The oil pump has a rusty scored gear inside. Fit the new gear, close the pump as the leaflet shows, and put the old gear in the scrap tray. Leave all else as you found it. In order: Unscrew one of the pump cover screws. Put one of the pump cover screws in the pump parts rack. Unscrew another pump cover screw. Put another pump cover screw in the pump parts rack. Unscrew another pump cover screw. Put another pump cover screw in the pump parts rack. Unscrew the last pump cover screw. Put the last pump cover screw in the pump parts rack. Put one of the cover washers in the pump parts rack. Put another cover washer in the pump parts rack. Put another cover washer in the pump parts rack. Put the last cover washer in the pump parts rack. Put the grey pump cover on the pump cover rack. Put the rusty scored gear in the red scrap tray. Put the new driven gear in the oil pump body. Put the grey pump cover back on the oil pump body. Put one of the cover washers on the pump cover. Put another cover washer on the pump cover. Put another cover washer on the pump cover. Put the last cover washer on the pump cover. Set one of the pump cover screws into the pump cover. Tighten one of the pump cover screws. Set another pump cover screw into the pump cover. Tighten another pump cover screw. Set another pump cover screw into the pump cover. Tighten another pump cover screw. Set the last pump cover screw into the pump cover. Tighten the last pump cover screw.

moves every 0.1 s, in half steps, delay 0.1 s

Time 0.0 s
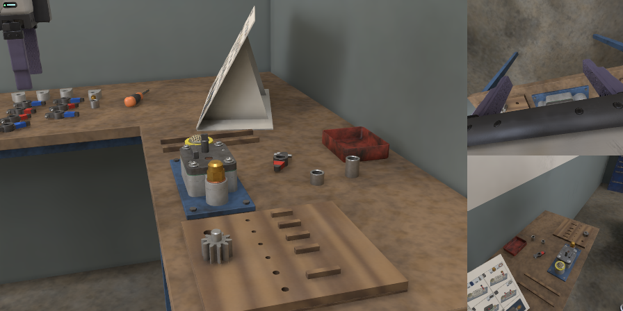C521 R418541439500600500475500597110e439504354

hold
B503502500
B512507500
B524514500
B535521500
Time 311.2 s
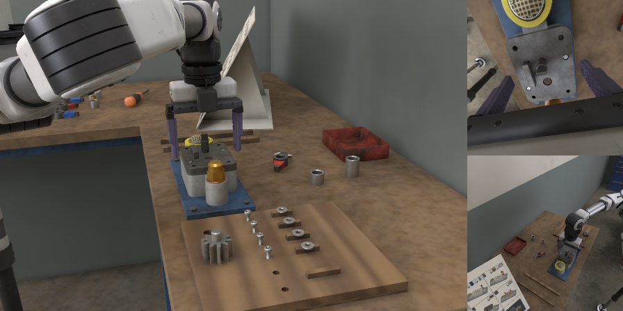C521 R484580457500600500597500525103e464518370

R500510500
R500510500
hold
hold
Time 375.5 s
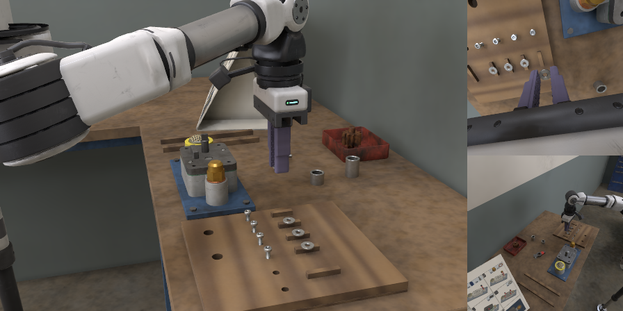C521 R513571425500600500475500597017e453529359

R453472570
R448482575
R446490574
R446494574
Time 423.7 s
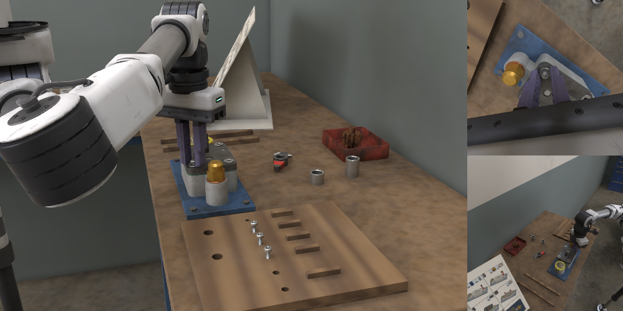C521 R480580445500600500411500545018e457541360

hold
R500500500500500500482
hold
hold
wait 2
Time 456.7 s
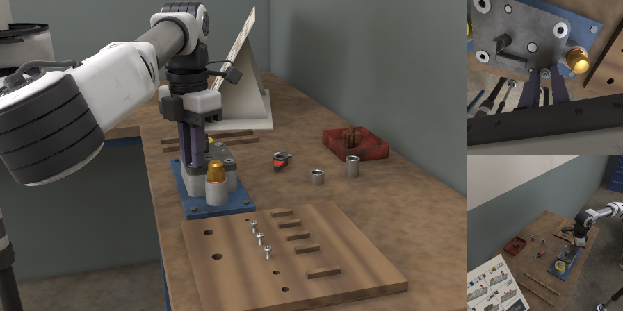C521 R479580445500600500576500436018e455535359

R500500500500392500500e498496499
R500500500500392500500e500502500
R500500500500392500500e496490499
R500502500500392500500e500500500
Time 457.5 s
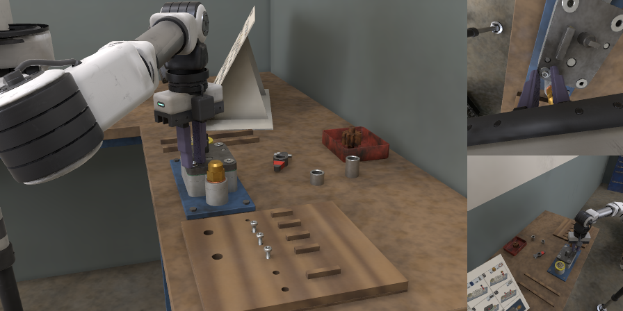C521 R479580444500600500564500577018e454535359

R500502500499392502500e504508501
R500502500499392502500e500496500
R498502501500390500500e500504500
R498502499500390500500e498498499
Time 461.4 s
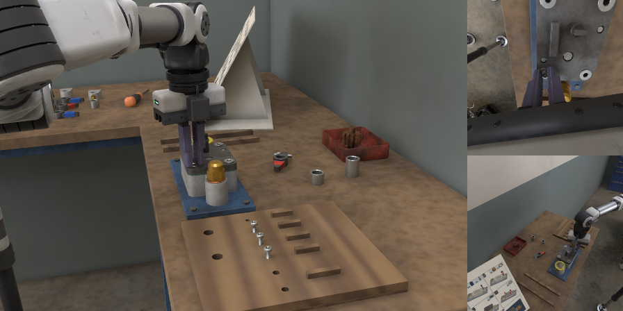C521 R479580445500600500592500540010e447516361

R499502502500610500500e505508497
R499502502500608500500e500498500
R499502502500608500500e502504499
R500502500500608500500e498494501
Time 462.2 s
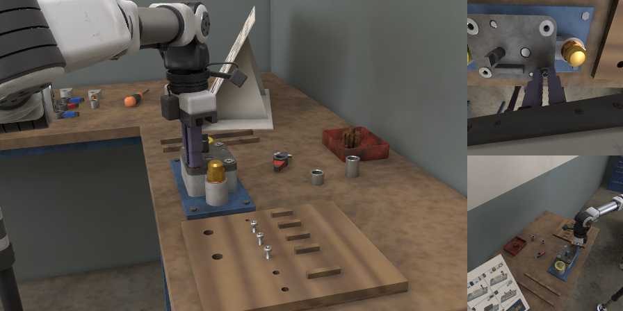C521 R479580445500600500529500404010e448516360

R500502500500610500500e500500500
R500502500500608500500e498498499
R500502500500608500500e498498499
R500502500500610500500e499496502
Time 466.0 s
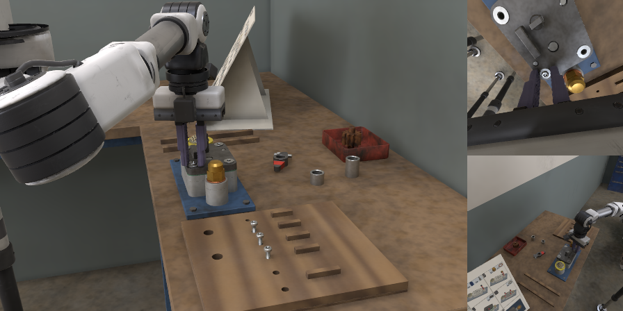C521 R479580445500600500600500499018e455535359

R500500500500392500500e500500500
R500500500500392500500e502508501
R500500500500390500500e498498499
R500502500500390500500e501502502
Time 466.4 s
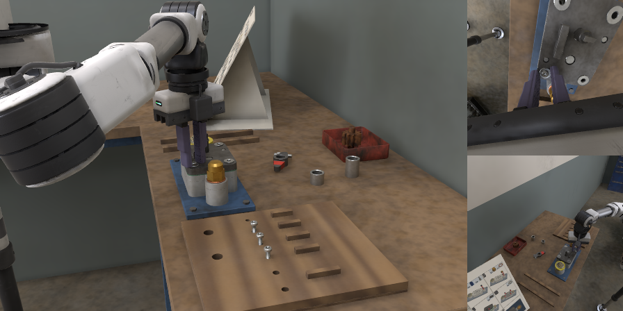C521 R479580445500600500571500570018e455535359

R500500500500392500500e498490501
R500500500499392502500e504504501
R500500500500392500500e499496502
R502500501500392500500e502502501
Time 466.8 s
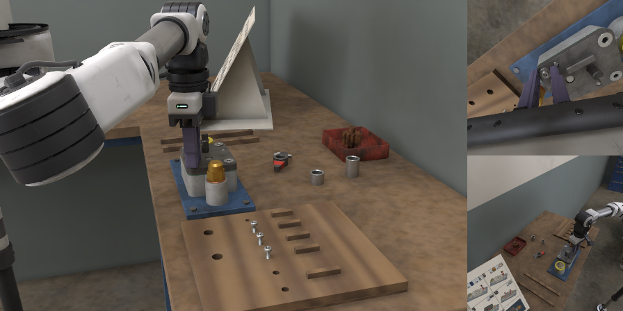C521 R480580445500600500499500600018e455535359

R500500500500392500500e502502501
R500500500500398500500e499496502
R500502500500408500500e502504501
R500500500500426500500
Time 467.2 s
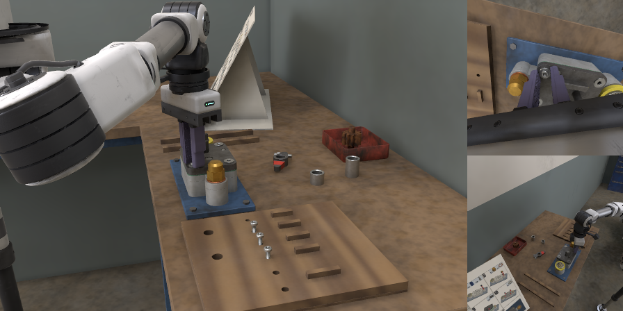C521 R480580445500600500431500572018e455535359

R500500500500448500500
R500500500500470500500
hold
R500500500500498500500
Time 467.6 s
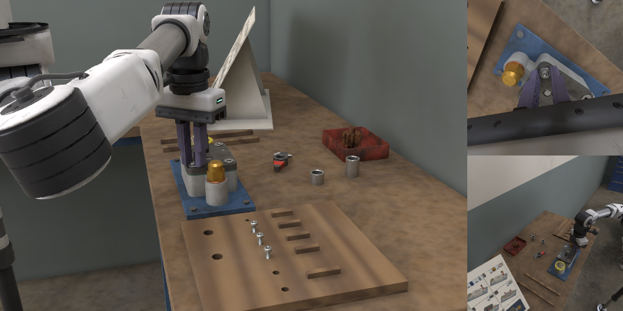C521 R480580445500600500411500545018e456539359

hold
hold
R500500500500500500482
hold
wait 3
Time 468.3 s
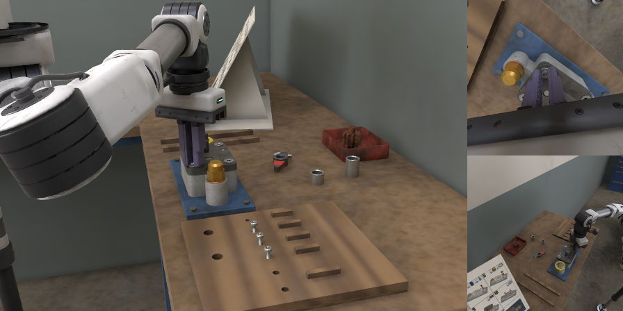C521 R480580445500600500411500545010e456539359

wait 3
R500500500500506500500
R500500500500516500500
R500500500500536500500
R500500500498558499500
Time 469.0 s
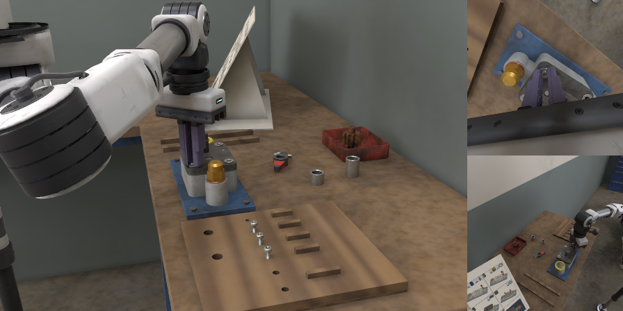C521 R480580445500600500415500552010e456537359

R500500500500578500500
R499498502500596500500e482454497
R498498499500606500500
R498500499500610500500
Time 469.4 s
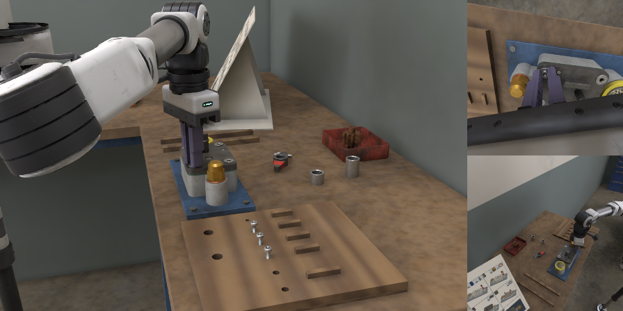C521 R480580445500600500451500587010e454531359

R498500499500610500500
R500500500500610500500
R500500500500610500500e477444508
R500500500500610500500e486470504
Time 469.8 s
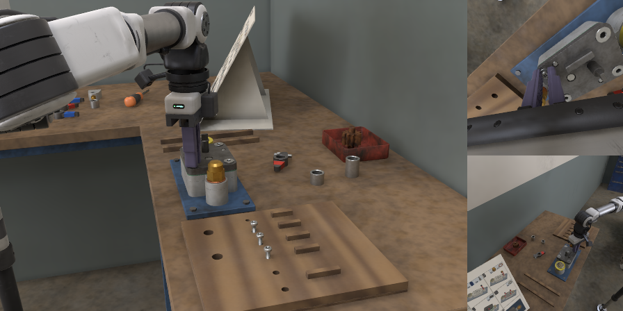C521 R479580445500600500538500593010e448518360

R500500500500604500500e495488503
R500500500500592500500e500500500
R500500500500574500500e505510497
R500500500500554500500e502506499
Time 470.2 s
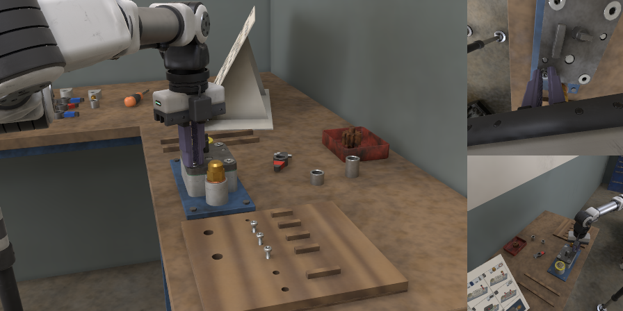C521 R479580445499600500586500552010e448516360

R500500500500532500500e499496502
hold
hold
hold
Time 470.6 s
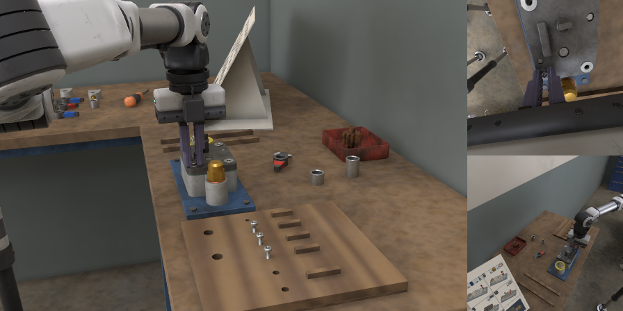C521 R479580445500600500596500527010e448517360

hold
R498498499
R498496499
hold
hold
R500496500500500500514
R500496500500500500510
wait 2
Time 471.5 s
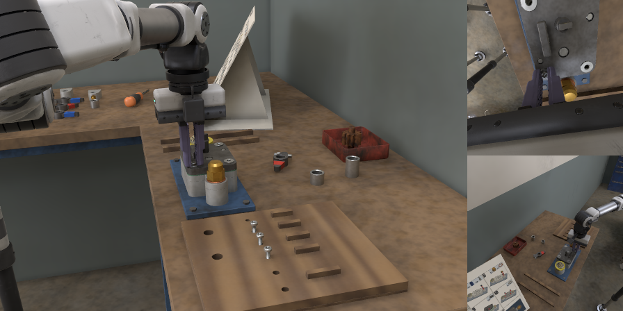C521 R479580445500600500596500527017e448517360

R500498500
hold
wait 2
R500492500
R500482500500498500500
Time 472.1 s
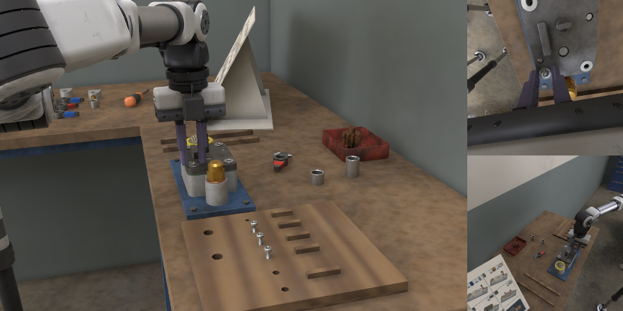C521 R479579445500600500596500527020e448516360

R501468498500488500500
R504460493500472500500
R517460478500452500500
R532466459500438500500
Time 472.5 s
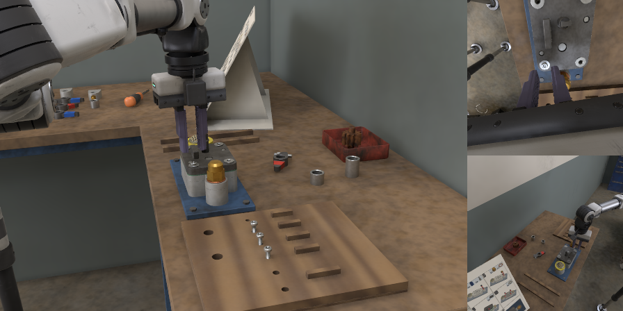C521 R480572444500600500591500541020e447516360

R546478438500430500500
R552492425498428499500e473538478
R555504422498428499500e464514482
R555508422498428499500e462496487
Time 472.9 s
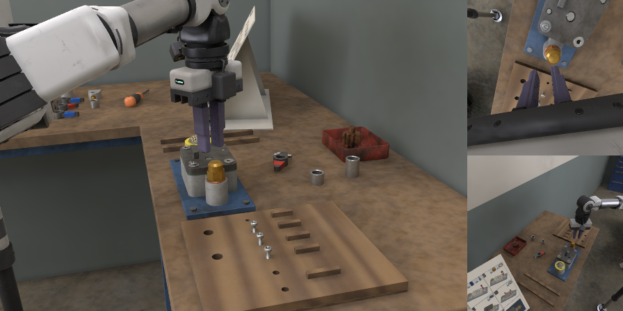C521 R489568430500600500560500580020e443526355

R558514421500428500500e470506489
R557522422498430499500e474504491
R546542434498428499500e484520491
R533558449499430498500e491542489
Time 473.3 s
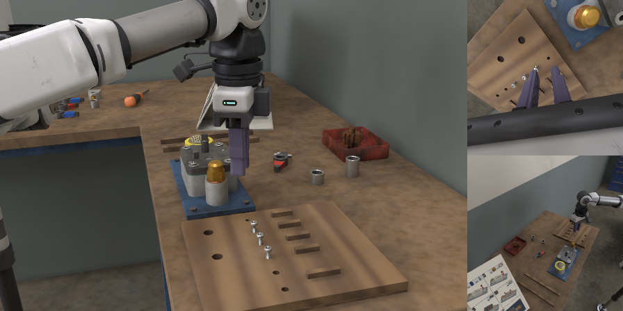C521 R502574412499600500505500600020e436528353

R519566470501444498500e496550491
R510562486500462500500
R503552497498480499500
R500540500
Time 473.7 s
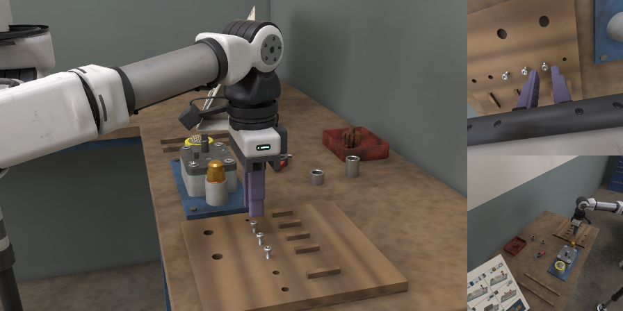C521 R505587408500600500475500597020e435537351

R498524499
R498512499500500500500
R500504500
hold
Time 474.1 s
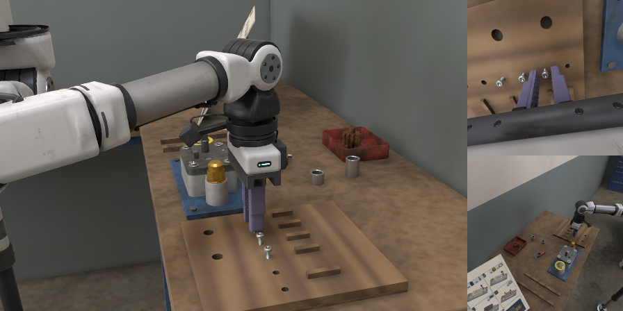C521 R504590408500600500475500597020e435539351

hold
hold
R500500500500500500480
hold
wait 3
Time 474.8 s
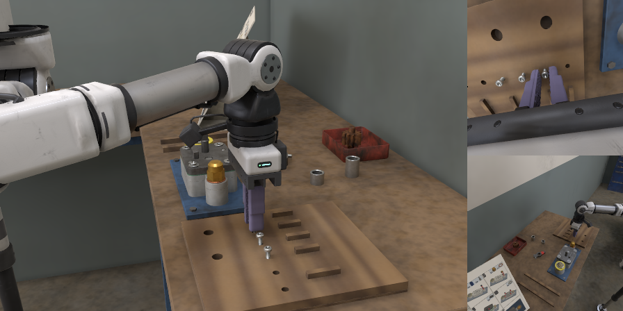C521 R504590408500600500475500597010e435539351

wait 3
R500496500
R500490500
R501478498
R501468498
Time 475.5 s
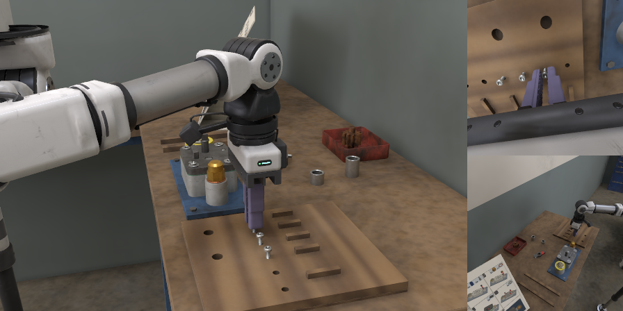C521 R505589408500600500475500597010e435538351

R500458500
R501450504
R500438508500494500500
R497430512500486500500
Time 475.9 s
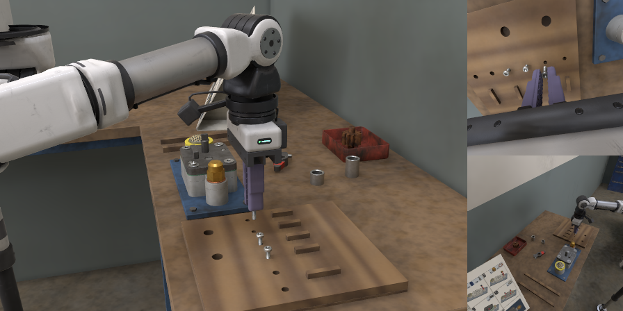C521 R505581408500600500475500597010e435534351

R492434527500476500500
R488442544500468500500
R485458560500466500500
R483472568499466502500
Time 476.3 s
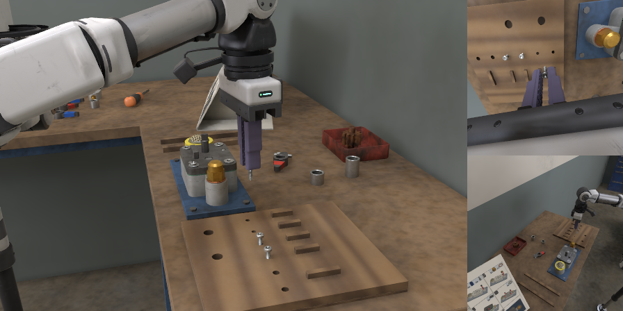C521 R503567414500600500460501591010e439528354

R482484572499464502500
R480490573502464501500
R479494575502466501500
R481496576500466500500e550488529
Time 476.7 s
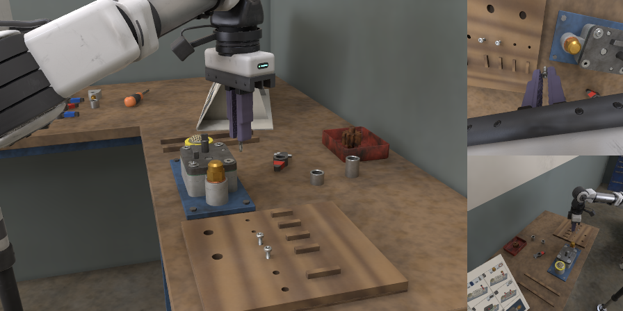C521 R500562429500600499437501578010e448526358

R483500576500464500500e553486533
R481502576500464500500
R481502576502466501500
R481500576502466501500
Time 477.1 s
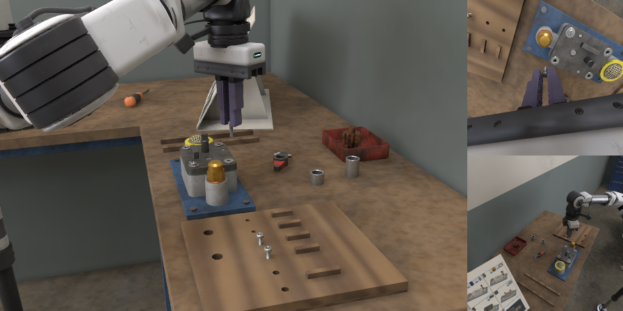C521 R496562445500600499419501559010e460523365

R481500574500466500500
R480502573500466500500
R480512571500466500500e548496551
R482522564502466501500e543502547
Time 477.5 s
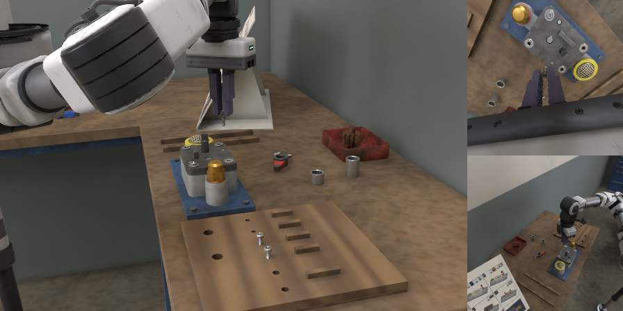C521 R492562461500600499407500537010e472522375

R488534542502472501500
R496542522502480501500
R500542508
R499532502
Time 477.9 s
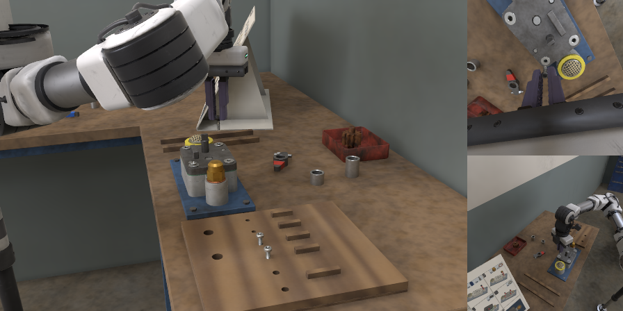C521 R490569471500600500402500518010e479525382

R498520499
R501512498
hold
hold
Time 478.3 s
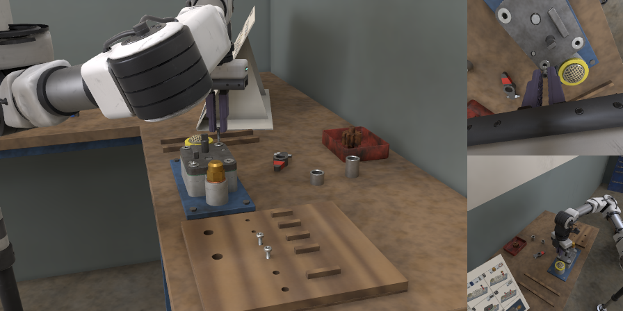C521 R490574471500600500401500517010e480528381

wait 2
R498500499
hold
R499502498
hold
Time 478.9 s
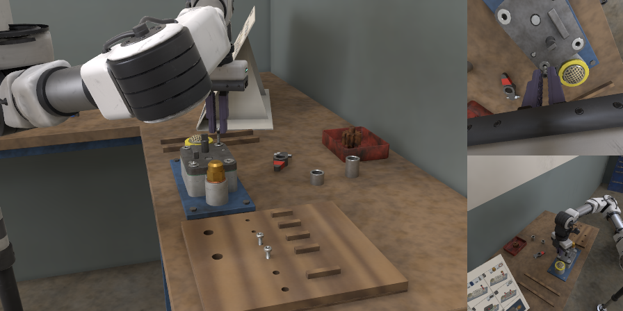C521 R489574471500600500401500517010e480528381

hold
hold
R500502500
hold
R500504500
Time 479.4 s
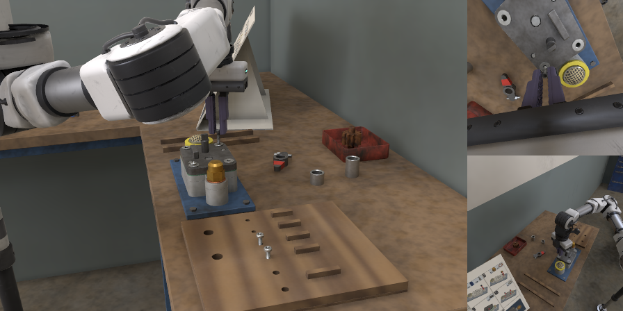C521 R489575470500600500401500517010e480528381

R500506500
R500506500
R500504500
hold
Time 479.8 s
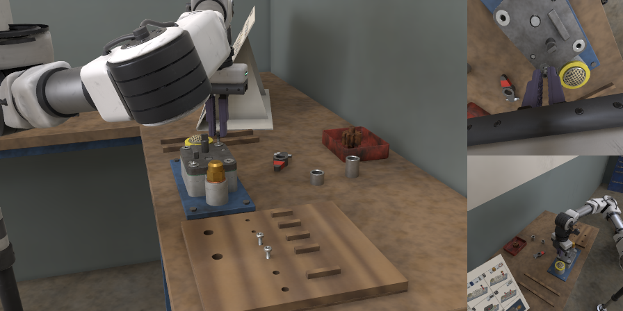C521 R489576470500600500401500517010e480528381

hold
hold
R500504500
R500506500
R500506500
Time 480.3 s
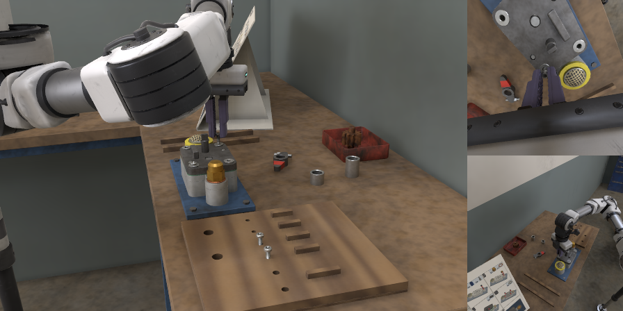C521 R489576470500600500401500517010e480529381

R500506500
R500506500
R500508500
R500508500
